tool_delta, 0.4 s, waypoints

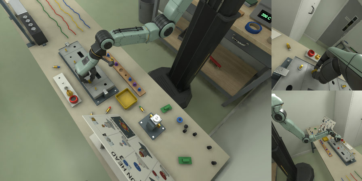R -232 724 447, -5 100 -2, -88 -6 -47, 0, tips 19 44 148, 22 69 149, 8 54 75, -14 51 68. Camera 799, 4 88 47, 100 -4 0

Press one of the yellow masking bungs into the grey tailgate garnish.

R500497516500500500500t502517494i502486495m500500500r500500500
